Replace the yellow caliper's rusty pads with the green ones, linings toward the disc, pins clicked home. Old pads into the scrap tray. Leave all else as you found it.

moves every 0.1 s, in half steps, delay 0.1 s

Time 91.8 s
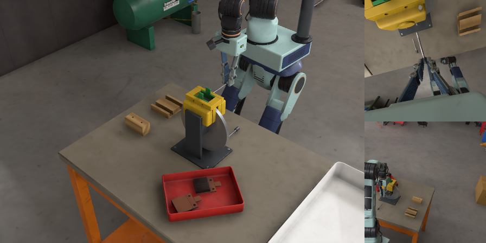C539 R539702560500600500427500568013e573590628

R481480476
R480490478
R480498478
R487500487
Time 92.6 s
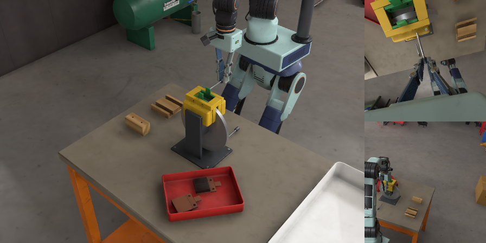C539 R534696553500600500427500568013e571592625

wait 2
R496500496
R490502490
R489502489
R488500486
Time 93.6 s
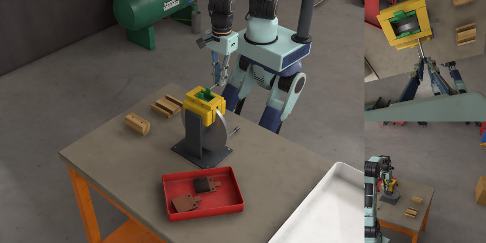C539 R529696548500600500427500568013e568595619

R477500475
R476500473
R474500472
R473500468
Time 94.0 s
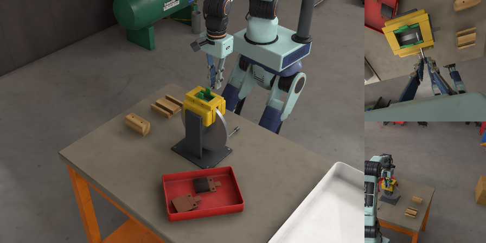C539 R525696544501600501427500568013e565597615

R477500472
R481500479
R484500482
R486500483
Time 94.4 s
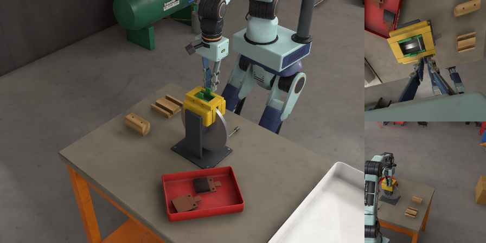C539 R522696540500600501427500568013e563599611

hold
R493500490
hold
hold
R499500496
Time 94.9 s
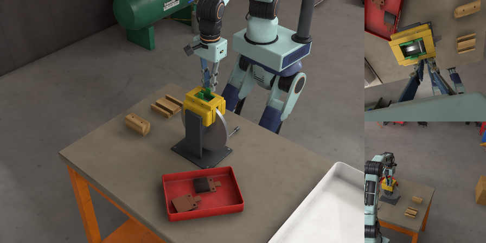C539 R521696539501600501427500568013e562600610

R503500500
R504500501
hold
hold
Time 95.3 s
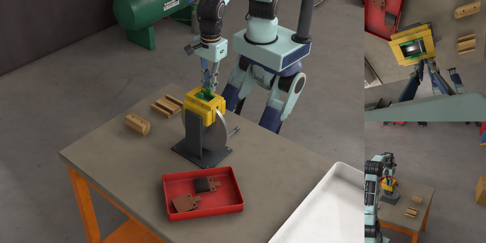C539 R521696539500600500427500568013e563600611

R503500500500500500514
R504500499500500500505
hold
hold
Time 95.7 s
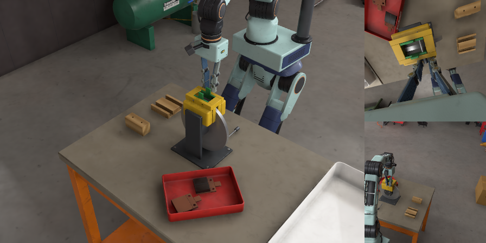C539 R521696539500600500427500568018e563600611

hold
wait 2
R512498514
R526498528
R540496542
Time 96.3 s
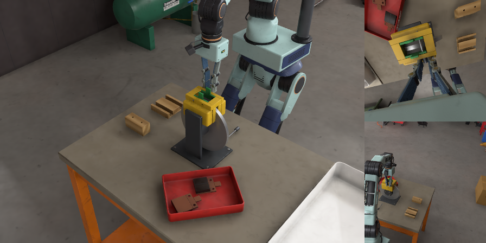C539 R522696540500600500427500568018e564599612

R547500546500500500528
R551532539501500499500
R550570523503500497500
R545592511504500496500
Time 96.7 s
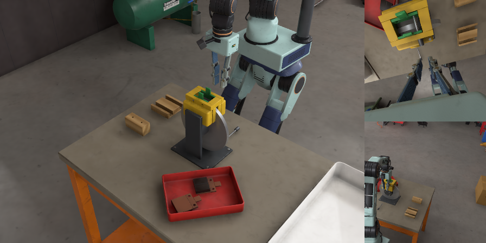C539 R533701550500600500427500568033e569594620

R544596506
R541596506503500497500
R541596506503500497500
R538590504503500497500
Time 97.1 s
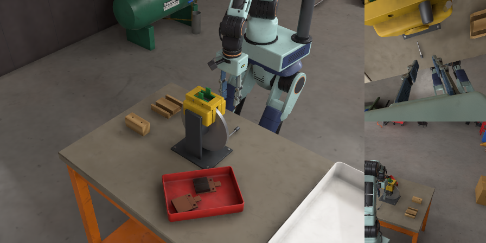C539 R543722551502600503427500568046e568598611

R535582504
R528564502501500499500
R518542501
R507520501
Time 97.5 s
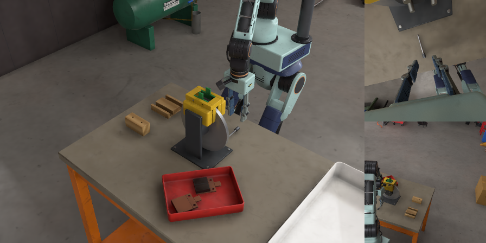C539 R550739552503600505427499568046e567604603

hold
R500498500
hold
hold
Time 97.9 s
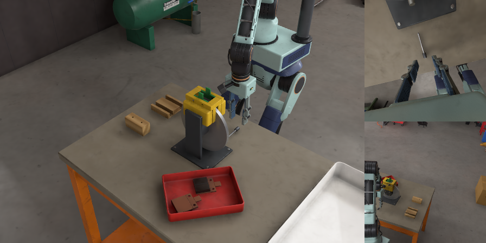C539 R550740552504600504427500568046e567604603

hold
hold
R500514500499500499475
R500530500
R499540501
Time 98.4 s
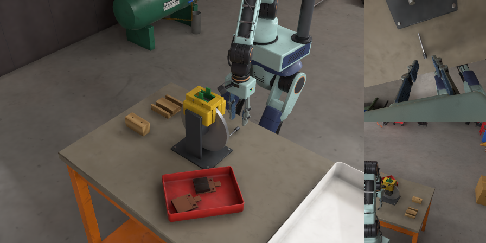C539 R550742552504600504427500568041e566604602

R500542500
R500534500
R500524500
R500514500
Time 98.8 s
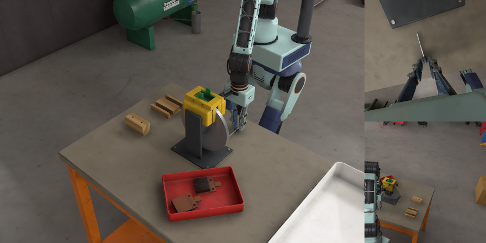C539 R550751552504600504427500568021e564609597

R500510500
hold
hold
R500500500500498500479
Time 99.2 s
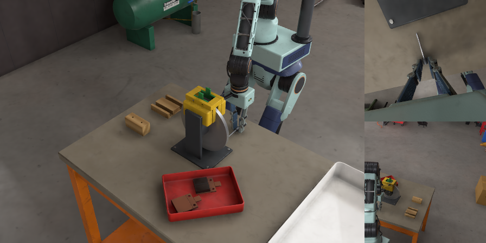C539 R550752552504600504427500568021e564610596

hold
hold
hold
hold
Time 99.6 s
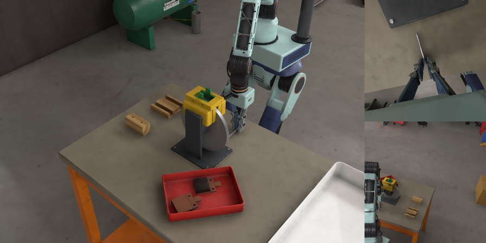C539 R550752552504600504426500568013e564610596

hold
R500480500
R500458500
R497434500
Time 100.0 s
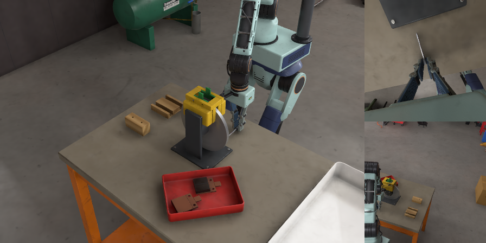C539 R550749552504600504426501568013e564609597

R494418500499500501500
R493404502
R493400502500500503500
R492398500500502503500
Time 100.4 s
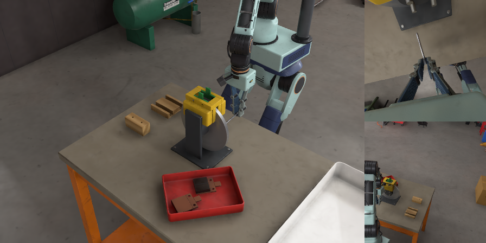C539 R549727552503600502426500567013e569598611

R494402500499502501500
R493402499497500503500
R492406500
R490424496
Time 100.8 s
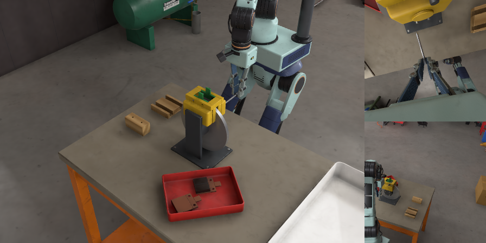C539 R547708552501600500427500568013e573593621

R487444493500500500500
R484466485499500501500
R480480478
R478492476
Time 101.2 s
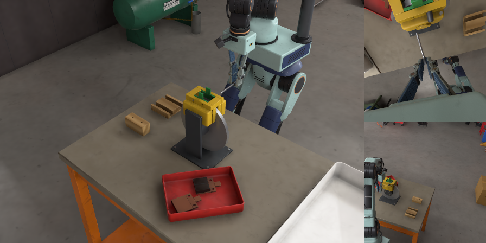C539 R544697550500600500427500568013e574591625

R478498479
R487500487
R496500496
hold
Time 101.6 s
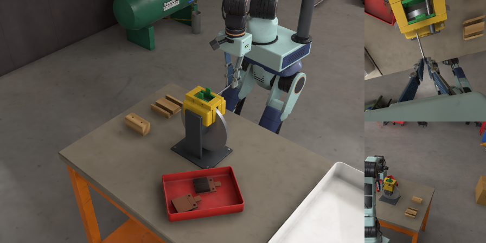C539 R541696547500600500427500568013e572593621

hold
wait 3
R497500494
R493500490
R490500487
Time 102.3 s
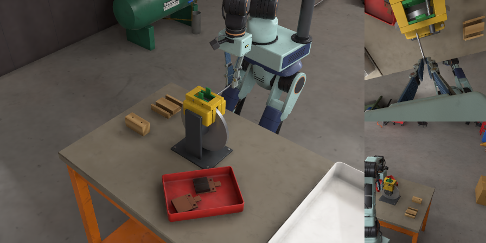C539 R541696546500600500427500568013e572593621

R487500487
R484500485
R480500478
R478500476e495514473
